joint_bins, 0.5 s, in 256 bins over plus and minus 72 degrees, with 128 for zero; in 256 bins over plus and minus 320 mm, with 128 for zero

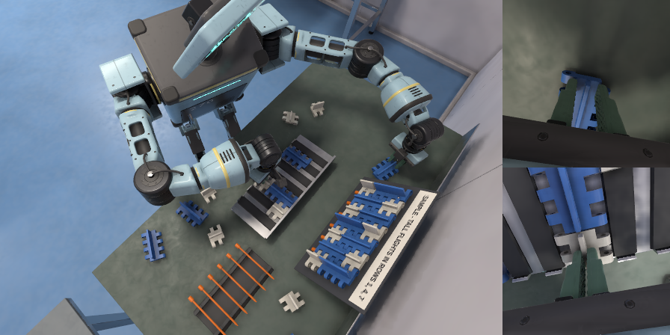R joints 121 11 -92 98 -87 89 -114, 447 19 71, 0 0 -100, 34 -94 1, 5. L joints 121 50 -104 55 -82 82 -82, 611 494 30, 1 0 -100, 100 7 1, 24. Torso joints 395. Base. Camera 762 -196 962, -38 20 -90, 48 88 -1

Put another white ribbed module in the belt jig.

128 128 128 128 128 128 128 46 128 128 128 128 128 128 128 0 128 128 128 128
